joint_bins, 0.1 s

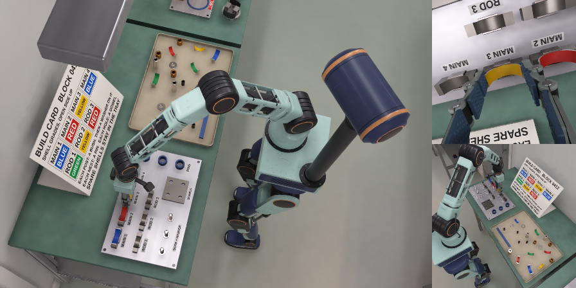R joints -26 47 9 88 -10 46 38, 509 298 70, 2 0 -100, -1 100 0, 52. Torso joints 430. Base. Camera 256 789 1641, 0 -43 -90, -97 -21 10

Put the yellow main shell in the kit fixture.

128 128 128 128 128 128 128 79 128 128 128 128
